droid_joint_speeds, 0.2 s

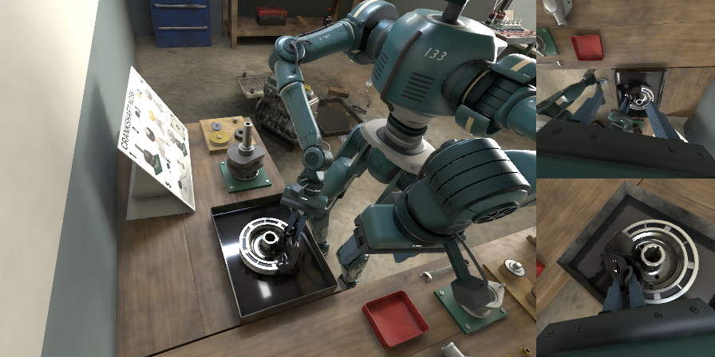R joints 85 -2 -119 81 -126 42 68, 487 132 72, 42 35 -84, 64 -77 0, 12. L joints 109 48 -103 64 -67 98 82, 535 347 334, -9 -19 -98, 91 -42 0, 76. Torso joints 456. Base. Camera 819 443 699, -42 -58 -70, -86 49 11

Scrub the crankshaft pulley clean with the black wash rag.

[0.12, 0.57, -0.16, 0.41, -0.15, -0.22, -0.03, 0.93, -0.01, 0.00, 0.00, 0.00, 0.00, -0.01, 0.00, 0.31, 0.007, 0.000, 0.000, 0.00]
